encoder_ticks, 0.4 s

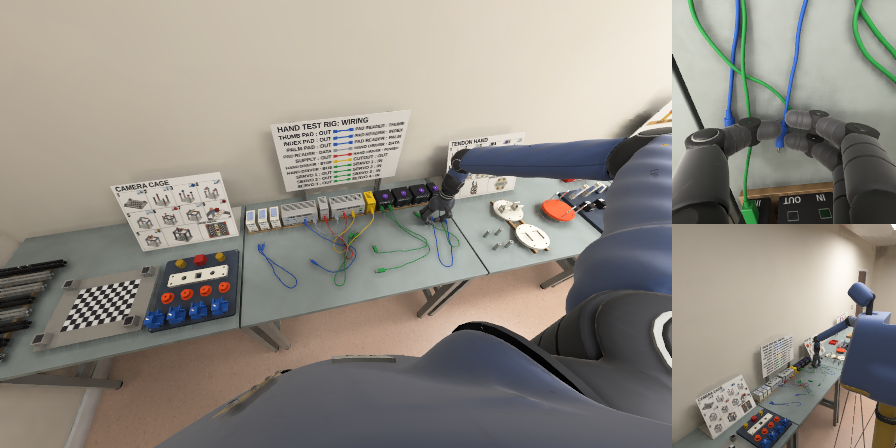R joints 80 62 -114 81 -56 -1 32, 707 -630 5, 0 0 -100, 20 98 0, 3, tips 0 -14 159, 15 10 160, -15 11 160. Torso joints 868. Base. Head -12 52. Camera 130 -25 877, 60 -12 -79, -21 -98 0
2956,2750,745,2972,1411,2041,2413,3,0,-14,159,15,10,160,-15,11,160,868,0,0,2048,1912,2639

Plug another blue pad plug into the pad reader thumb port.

2964,2756,749,2981,1400,2039,2414,0,0,-8,155,15,6,158,-15,5,158,868,0,0,2048,1912,2639
